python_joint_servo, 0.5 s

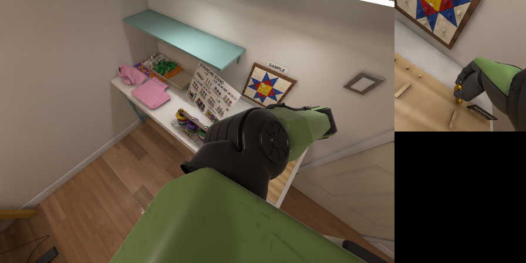R joints -58 50 40 0 136, -137 -717 852, 0 1 -100, -11 -99 -1, 15, tips 15 31 124, 23 61 125, 6 62 125, -10 42 58. Torso joints 861. Base. Head -58 60. Camera 85 -57 1600, 26 -42 -87, -85 -53 0
arm.servo_j([-1.005, 0.879, 0.694, 0.003, 2.372])
arm.gripper.move(0.015)
arm.move_thumb(0.015, 0.031, 0.124)
arm.move_index(0.023, 0.061, 0.125)
arm.move_middle(0.006, 0.062, 0.125)
arm.move_ring(-0.010, 0.042, 0.058)
torso.move(0.861)
base.move(0.000, 0.000, 0.000)
head.move(-1.012, 1.049)

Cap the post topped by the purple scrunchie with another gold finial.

arm.servo_j([-1.047, 0.903, 0.788, -0.066, 2.381])
arm.gripper.move(0.000)
arm.move_thumb(0.016, 0.039, 0.122)
arm.move_index(0.023, 0.058, 0.125)
arm.move_middle(0.006, 0.059, 0.124)
